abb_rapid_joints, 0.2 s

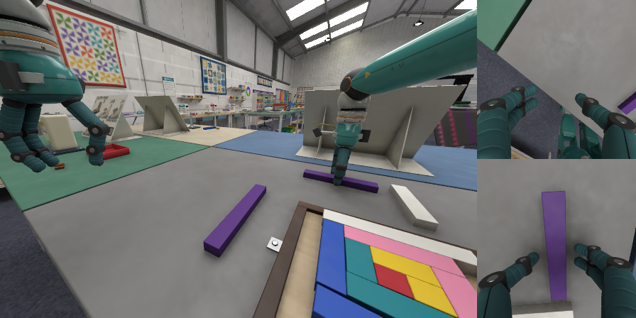R joints 93 29 -97 26 -68 78 -140, 642 -223 24, -1 0 -100, 90 -43 -1, 53, tips 0 -36 145, 12 35 147, -12 35 147. L joints 83 85 -69 113 -81 85 -28, 415 317 131, 0 0 -100, 26 -96 0, 57, tips 0 38 145, 12 -36 147, -12 -37 147. Torso joints 481. Base. Camera 201 11 217, 94 11 -33, 11 -99 0
T_ROB_R: MoveAbsJ [93.5,29.1,-96.8,26.4,-68.4,78.0,-140.3], vmax, fine, tool0;
T_ROB_R: g_MoveTo 53.5;
T_ROB_R: Set_thumb [0.0,-35.7,145.2];
T_ROB_R: Set_index [11.5,34.9,146.8];
T_ROB_R: Set_middle [-11.5,35.0,146.7];
T_ROB_L: MoveAbsJ [82.7,84.6,-69.1,112.6,-81.4,85.5,-27.9], vmax, fine, tool0;
T_ROB_L: g_MoveTo 57.3;
T_ROB_L: Set_thumb [0.0,37.8,145.4];
T_ROB_L: Set_index [11.5,-36.3,146.6];
T_ROB_L: Set_middle [-11.5,-36.9,146.6];
Set_torso [480.5];
Set_base [0.0,0.0,0.0];

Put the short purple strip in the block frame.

T_ROB_R: MoveAbsJ [93.2,28.9,-96.8,26.1,-68.4,77.7,-140.4], vmax, fine, tool0;
T_ROB_R: g_MoveTo 53.9;
T_ROB_R: Set_thumb [0.0,-35.9,145.2];
T_ROB_R: Set_index [11.5,34.7,146.8];
T_ROB_R: Set_middle [-11.5,34.8,146.8];
T_ROB_L: g_MoveTo 57.9;
T_ROB_L: Set_thumb [0.0,37.6,145.6];
T_ROB_L: Set_index [11.5,-36.7,146.7];
T_ROB_L: Set_middle [-11.5,-37.3,146.7];
Set_base [-0.1,0.0,0.0];
